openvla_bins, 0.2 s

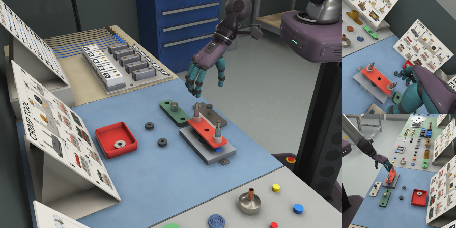R 113 -79 921, 4 83 56, -82 35 -46, 79, tips 15 0 124, 21 94 126, 4 94 126, -13 94 122, -28 94 107. Camera 1401, -4 -83 -56

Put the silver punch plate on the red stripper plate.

134 125 162 128 128 128 210 128 128 128 128 128 128 128 128 128 128 128 128 128 128 128
